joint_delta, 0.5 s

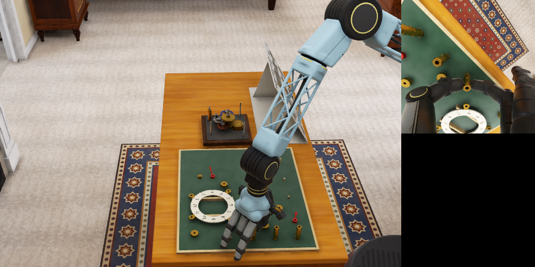R joints -14 55 25 94 -33 37 0, 664 369 46, 1 2 -100, 56 83 2, 11, tips 0 -20 157, 30 102 174, 0 14 160, -30 98 176. Torso joints 605. Camera 600 1388 1205, 17 -78 -61, -98 -21 -1

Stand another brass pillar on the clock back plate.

R503493504499504508496489t500503499i500496502m500494497r500499500
